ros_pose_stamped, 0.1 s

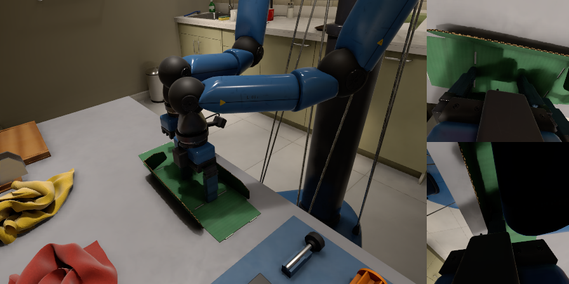R 460 -100 827, 1 0 -100, 100 3 1, 0. L 496 17 814, 1 0 -100, 2 -100 0, 94. Base. Camera 721 437 1229, -47 -71 -53, -81 58 -6
right_pose: {position: {x: 0.4595, y: -0.0999, z: 0.8267}, orientation: {x: 0.698, y: 0.716, z: 0.003, w: 0.003}}
right_gripper: {position: 0.0000}
left_pose: {position: {x: 0.4960, y: 0.0170, z: 0.8137}, orientation: {x: -1.000, y: -0.011, z: -0.004, w: 0.001}}
left_gripper: {position: 0.0938}
base: {forward: 0.0000, left: 0.0000, turn_left: 0.000}

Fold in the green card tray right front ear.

right_pose: {position: {x: 0.4544, y: -0.0990, z: 0.8149}, orientation: {x: 0.699, y: 0.716, z: 0.001, w: 0.000}}
right_gripper: {position: 0.0005}
left_pose: {position: {x: 0.4930, y: 0.0192, z: 0.7964}, orientation: {x: -1.000, y: -0.008, z: 0.001, w: 0.008}}
left_gripper: {position: 0.0940}
base: {forward: -0.0001, left: 0.0000, turn_left: 0.000}
